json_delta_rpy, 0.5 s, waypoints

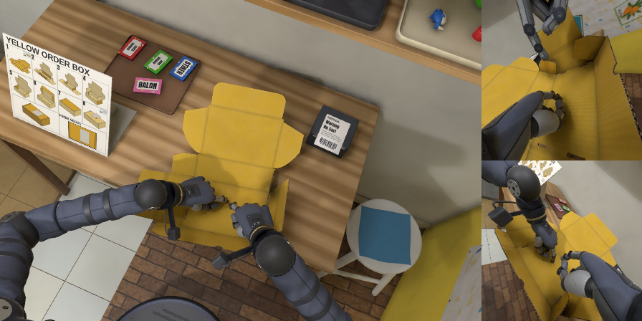R 441 -73 924, -2 0 -100, 80 60 -2, 0, tips 33 78 94, 29 110 121, 6 40 64, -10 38 59, -22 38 55. L 491 55 804, 7 -8 -99, -69 71 -10, 0, tips 32 -78 95, 27 -109 122, 5 -41 64, -10 -37 58, -22 -37 55. Base. Camera 223 -83 1812, 40 9 -91, 38 -92 8

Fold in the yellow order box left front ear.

{"right": {"position": {"x": -24.2, "y": 27.5, "z": -2.0}, "rotation": {"roll": -4.2, "pitch": 4.4, "yaw": -30.5}, "thumb": {"thumb_x": -0.4, "thumb_y": 0.5, "thumb_z": 0.2}, "middle": {"middle_x": 0.3, "middle_y": 0.5, "middle_z": 0.1}, "ring": {"ring_x": -0.1, "ring_y": 0.1, "ring_z": -0.8}, "little": {"little_x": 0.2, "little_y": 0.0, "little_z": 0.0}}, "left": {"position": {"x": -3.6, "y": 1.5, "z": -11.4}, "rotation": {"roll": 2.2, "pitch": 1.9, "yaw": -0.3}, "thumb": {"thumb_x": 0.8, "thumb_y": 0.3, "thumb_z": -0.2}, "index": {"index_x": 2.4, "index_y": 15.1, "index_z": 4.1}, "middle": {"middle_x": 0.0, "middle_y": 0.0, "middle_z": -0.1}, "ring": {"ring_x": 0.0, "ring_y": -0.1, "ring_z": -0.1}, "little": {"little_x": 0.2, "little_y": 0.0, "little_z": -0.1}}, "base": {"forward": 0.1, "left": 0.0, "turn_left": 0.0}}
